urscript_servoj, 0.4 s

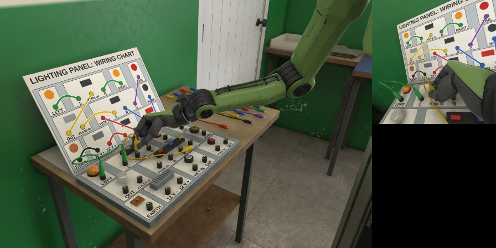R joints -5 25 89 -26 94, 543 -338 885, 67 40 -62, 51 -86 0, 0, tips 15 37 124, 16 58 125, 7 45 63, -11 43 56. Torso joints 819. Camera 588 395 1332, -22 -86 -47, -97 25 1
servoj([-0.0890, 0.4415, 1.5459, -0.4576, 1.6350])
rq_move(255)
set_thumb([0.015, 0.037, 0.124])
set_index([0.016, 0.058, 0.125])
set_middle([0.007, 0.045, 0.063])
set_ring([-0.011, 0.043, 0.056])
set_torso([0.819])

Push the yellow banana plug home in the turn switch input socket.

servoj([-0.0779, 0.4278, 1.5038, -0.4277, 1.6245])
set_thumb([0.018, 0.061, 0.114])
set_index([0.021, 0.034, 0.114])
set_ring([-0.010, 0.044, 0.056])
